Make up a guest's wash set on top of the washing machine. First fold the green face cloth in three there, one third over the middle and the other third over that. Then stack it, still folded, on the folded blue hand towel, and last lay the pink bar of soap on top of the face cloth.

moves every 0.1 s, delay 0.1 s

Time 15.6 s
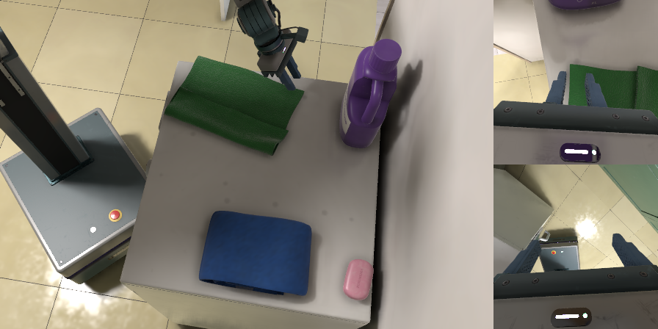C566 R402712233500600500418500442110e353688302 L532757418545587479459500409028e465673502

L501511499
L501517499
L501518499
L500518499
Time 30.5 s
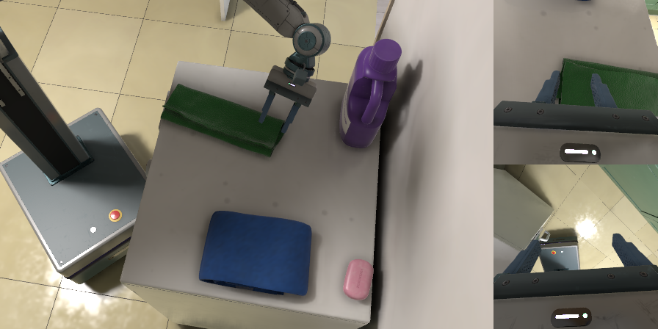C566 R403712232500600500418500442110e353689302 L516751384462573443409482538047e470692474

hold
hold
hold
hold
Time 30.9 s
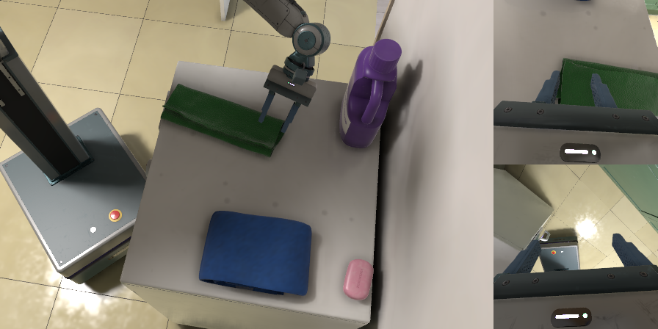C566 R402712233500600500418500442110e353689302 L516751384462573443409482538047e470692474

L498498500
L498497500
hold
hold
hold
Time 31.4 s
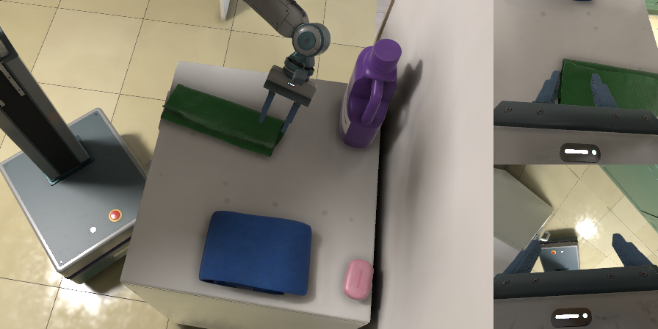C566 R402712233500600500418500442110e353689302 L516751384462573443409482538047e470692474

L501506499
L503513498
L503520498
L503521499
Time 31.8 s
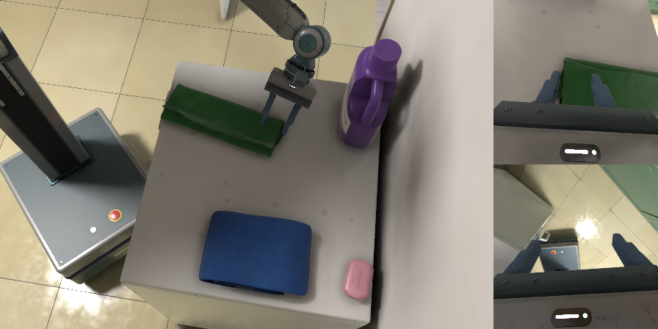C566 R402712233500600500418500442110e353689302 L517754383462573443409482538047e470693473

L501521500
L500520500
L499518500
L498516500500500500493
